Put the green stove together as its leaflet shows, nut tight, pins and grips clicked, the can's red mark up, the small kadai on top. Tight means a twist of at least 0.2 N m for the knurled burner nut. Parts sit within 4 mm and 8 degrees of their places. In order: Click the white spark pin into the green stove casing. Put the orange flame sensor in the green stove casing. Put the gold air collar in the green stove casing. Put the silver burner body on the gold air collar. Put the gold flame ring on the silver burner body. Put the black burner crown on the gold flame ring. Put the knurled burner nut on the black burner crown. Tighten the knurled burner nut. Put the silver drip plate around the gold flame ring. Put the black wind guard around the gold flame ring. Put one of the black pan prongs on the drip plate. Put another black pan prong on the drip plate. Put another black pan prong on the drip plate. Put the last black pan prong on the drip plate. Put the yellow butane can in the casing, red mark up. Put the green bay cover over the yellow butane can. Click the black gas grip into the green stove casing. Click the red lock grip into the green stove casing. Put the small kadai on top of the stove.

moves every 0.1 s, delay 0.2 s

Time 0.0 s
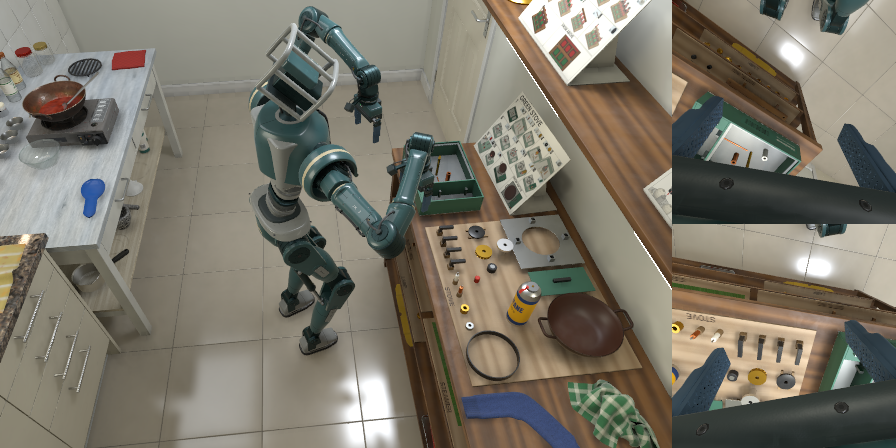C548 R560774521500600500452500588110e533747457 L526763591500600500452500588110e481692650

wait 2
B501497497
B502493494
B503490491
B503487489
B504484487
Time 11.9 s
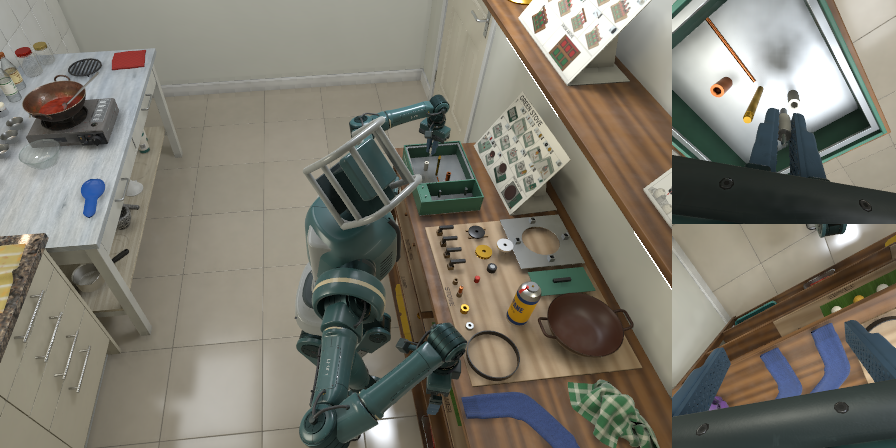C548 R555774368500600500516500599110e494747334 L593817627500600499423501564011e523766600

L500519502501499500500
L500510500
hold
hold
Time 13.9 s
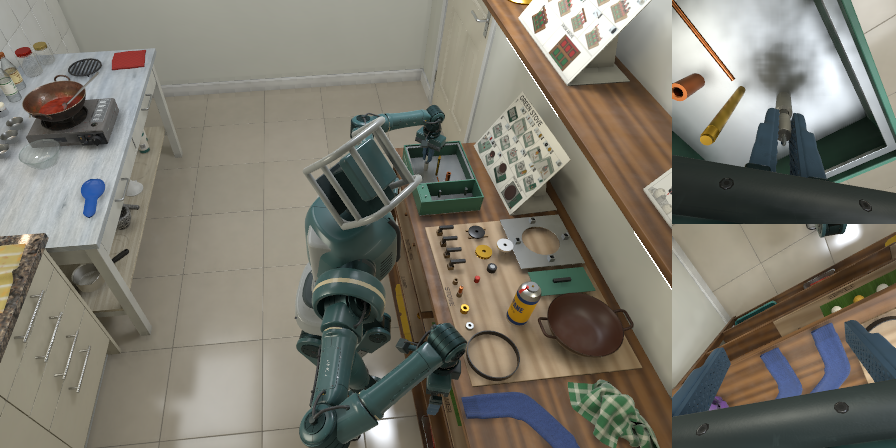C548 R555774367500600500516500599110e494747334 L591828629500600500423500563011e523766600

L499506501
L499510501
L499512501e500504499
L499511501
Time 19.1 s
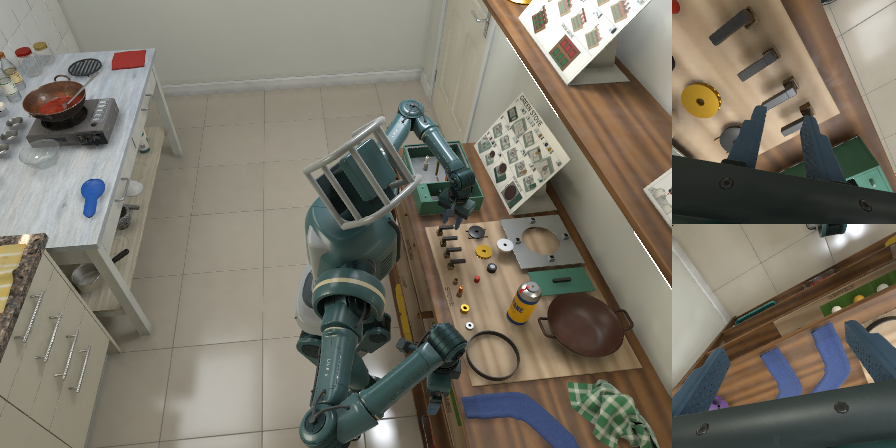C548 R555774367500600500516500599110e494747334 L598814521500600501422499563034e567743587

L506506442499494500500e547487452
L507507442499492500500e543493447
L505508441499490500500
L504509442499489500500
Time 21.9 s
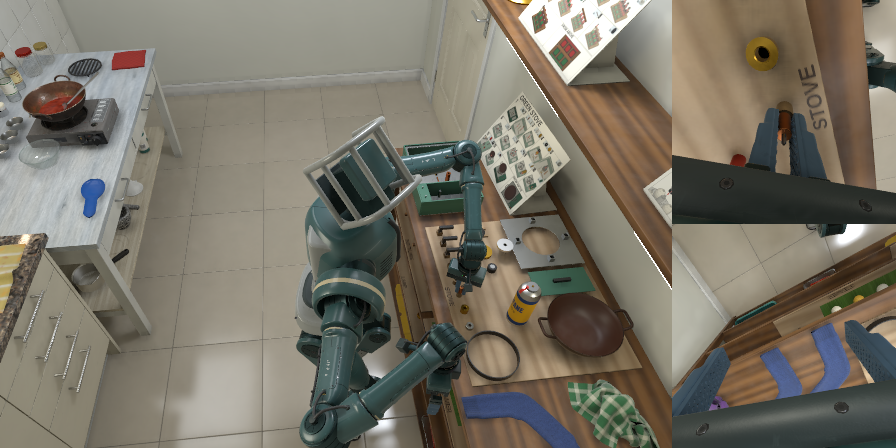C548 R555774367500600500516500599110e494747334 L601837474500600500409500541012e600749542

L500499500500500500494
L500493500
L499486500
L499482500
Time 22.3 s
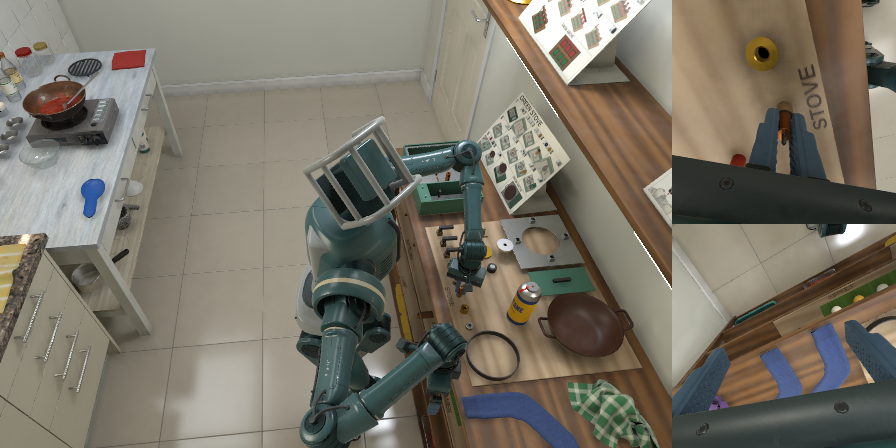C548 R555774367500600500516500599110e494747334 L601836474500600500409500541012e600748542

L500484500
L500490500
hold
hold
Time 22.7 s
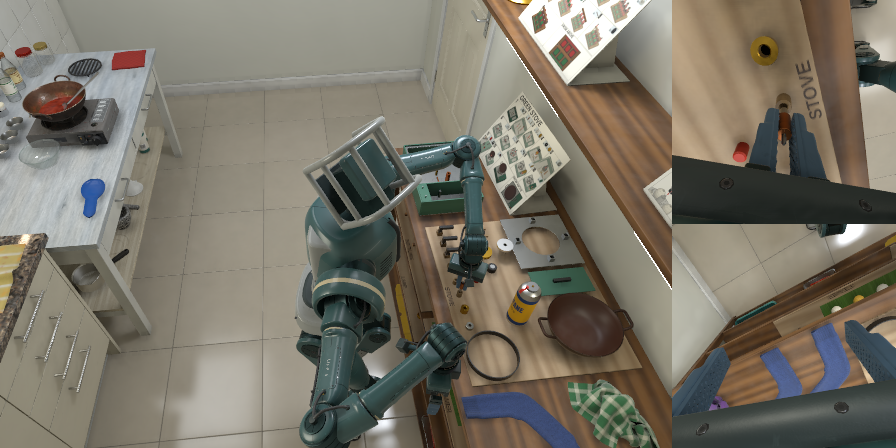C548 R555774367500600500516500599110e494747334 L601830474500600500409500541012e599745543

hold
L501492503
L501484508
L502480523500503500500e490487523
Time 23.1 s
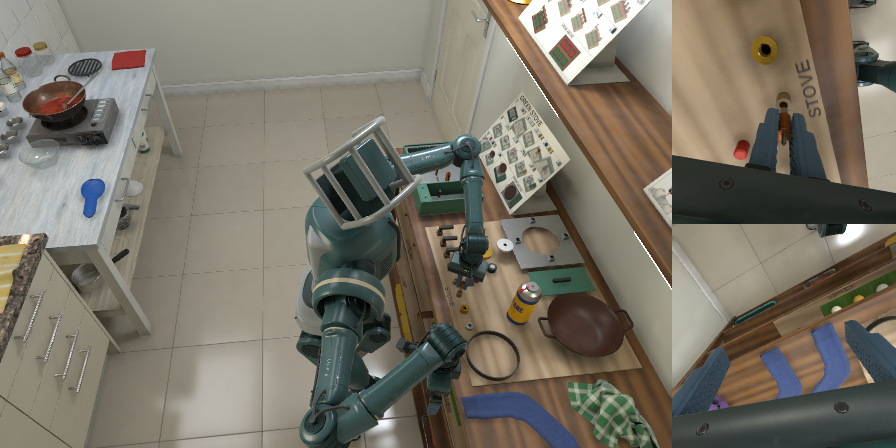C548 R555774367500600500516500599110e494747334 L601828474500600500409500541012e599744544

L503483538500506500500e483487538
L504484548500507500500
L504483552500506501500
L503484554501504501500
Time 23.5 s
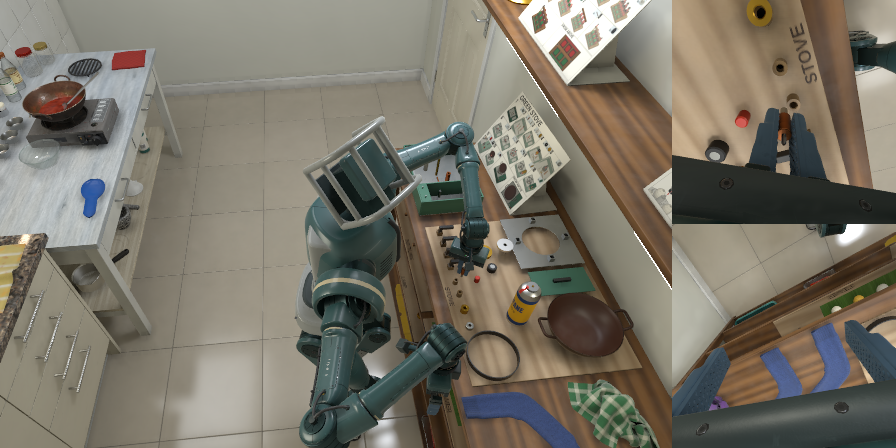C548 R555774367500600500516500599110e494747334 L602821488501600499412501547012e593740558

L502486555501503500500
L503489556e459504545
L504491556e458506539
L504492556e456510536
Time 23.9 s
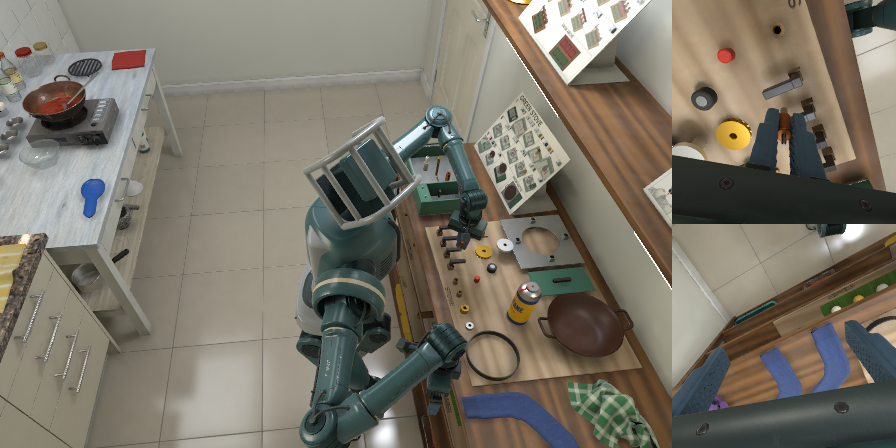C548 R555774367500600500516500599110e494747334 L603815511500600499414501551012e577740579

L505492556501499500500e457512530
L505492556501498500500
L505492556501497500500
L505493556501497500500
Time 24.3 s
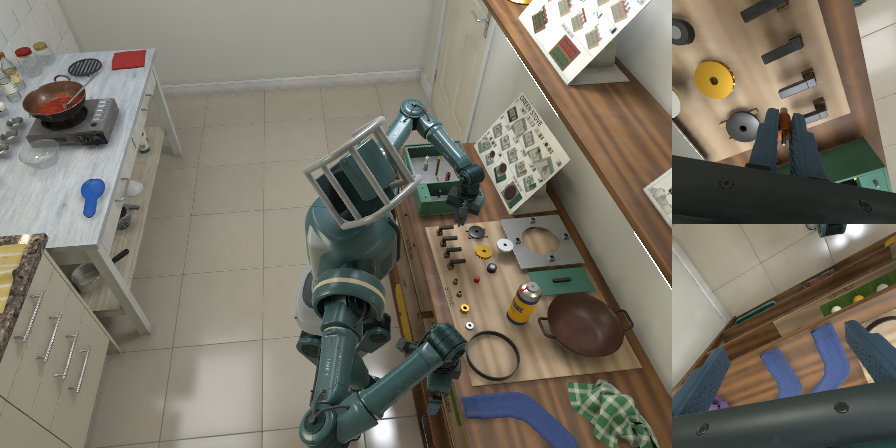C548 R555774367500600500516500599110e494747334 L605811534500600499414501550012e559745592

L505494557501497501500
L505495557
L505496557501497500500
L504498556
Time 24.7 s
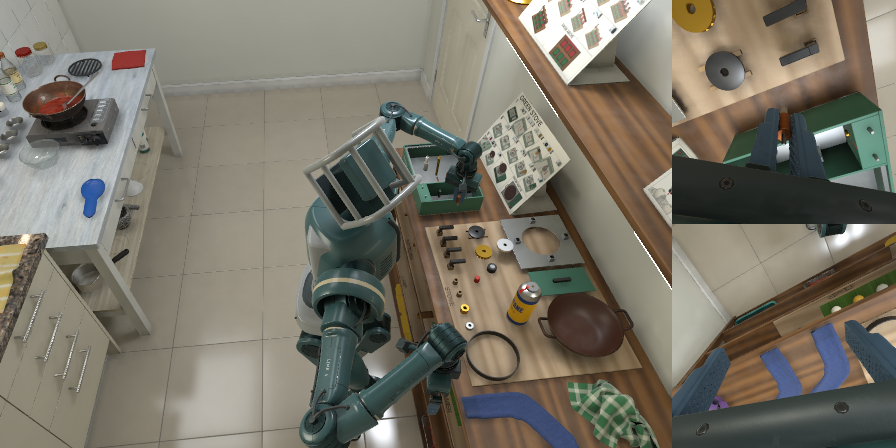C548 R555774367500600500516500599110e494747334 L607809557500600499412500547012e544753598

L503500556500498500500
L503502556500498500500
L504503557501497500500
L504505555
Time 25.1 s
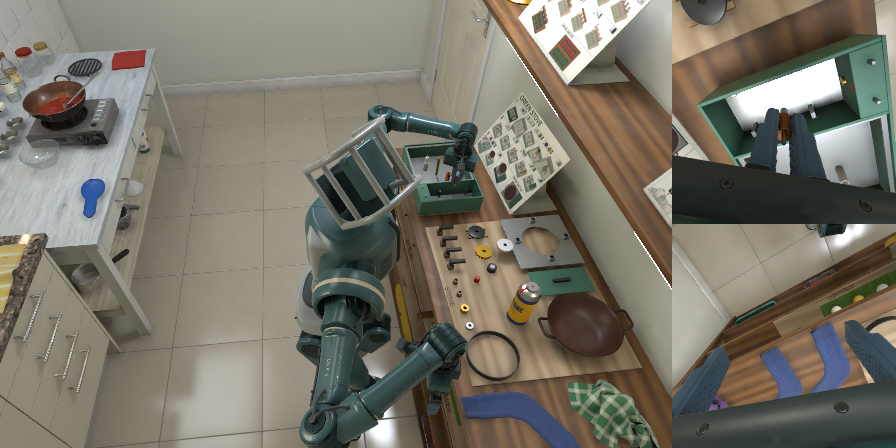C548 R555774367500600500516500599110e494747334 L609808581500600498410501544012e536757600

L505507554501498499500
L505514552501498499500
L505520548501498500500
L503525531501498500500
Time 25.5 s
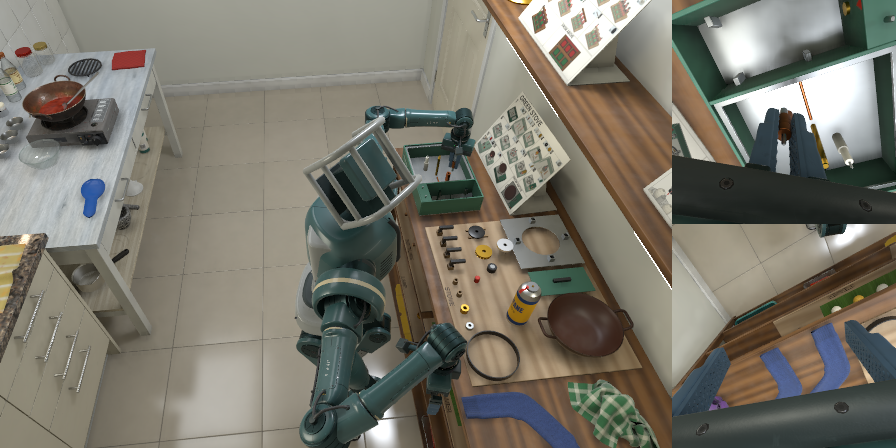C548 R555774367500600500516500599110e494747334 L611812603500600499409501542012e536757600

L502527515
L501524504
L501518501
L500510501
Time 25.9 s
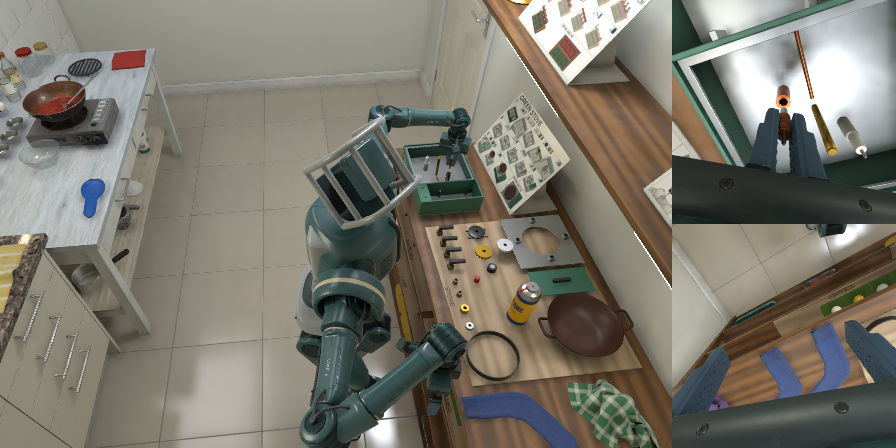C548 R555774367500600500516500599110e494747334 L612822612500600500408500540012e538756599

hold
hold
hold
hold
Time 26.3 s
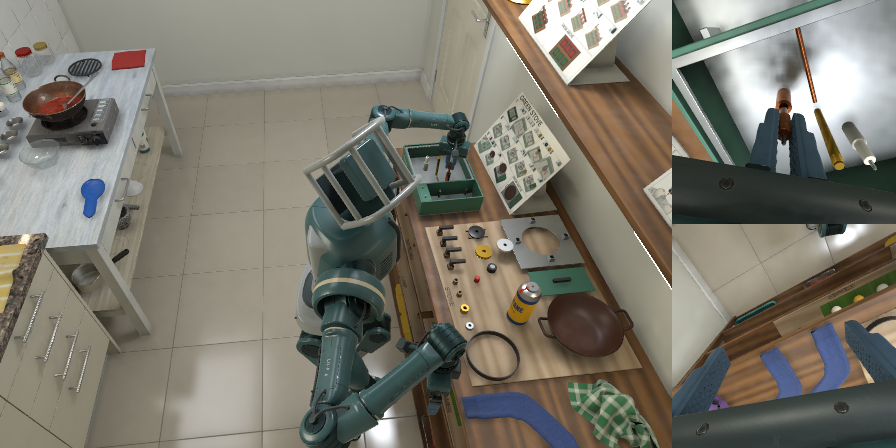C548 R555774367500600500516500599110e494747334 L612825613500600500408500540012e539756599

hold
L500500499
hold
hold
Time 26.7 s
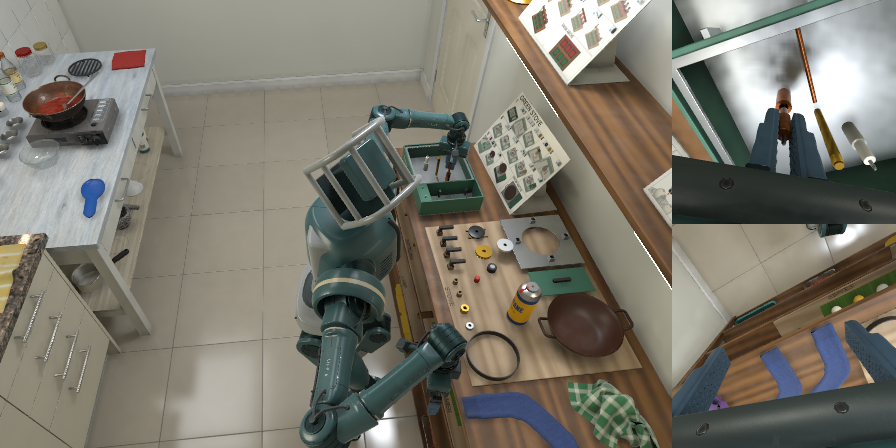C548 R555774367500600500516500599110e494747334 L612825612500600500408500540012e539756599

hold
L501504501
L501507501
L501509501
